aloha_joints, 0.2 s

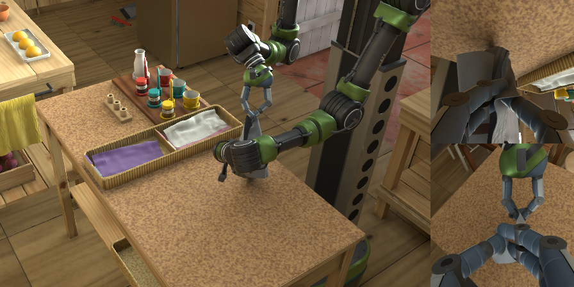R joints -20 -6 129 55 -100 77, 416 34 300, 41 44 -80, 67 -74 -7, 0, tips 0 -3 142, 12 3 145, -12 4 145. L joints -2 19 73 60 -95 143, 494 53 175, -57 -42 -71, 53 -85 7, 0, tips 0 5 146, 12 -2 147, -12 -5 148. Torso joints 756. Base. Camera 1273 999 1183, -47 -63 -61, -82 57 3
[-0.030, 0.332, 1.274, 1.050, -1.656, 2.499, 0.00, 0.000, 0.005, 0.146, 0.012, -0.002, 0.147, -0.012, -0.005, 0.148, -0.344, -0.103, 2.248, 0.954, -1.738, 1.340, 0.00, 0.000, -0.003, 0.142, 0.012, 0.003, 0.145, -0.012, 0.004, 0.145, 0.756, 0.000, 0.000, 0.000]

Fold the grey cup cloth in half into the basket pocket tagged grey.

[-0.014, 0.334, 1.312, 1.020, -1.664, 2.479, 0.00, 0.000, -0.018, 0.133, 0.012, 0.015, 0.138, -0.012, 0.016, 0.137, -0.329, -0.114, 2.229, 0.964, -1.761, 1.123, 0.00, 0.000, 0.009, 0.135, 0.012, -0.008, 0.139, -0.012, -0.008, 0.139, 0.756, 0.000, 0.000, 0.000]
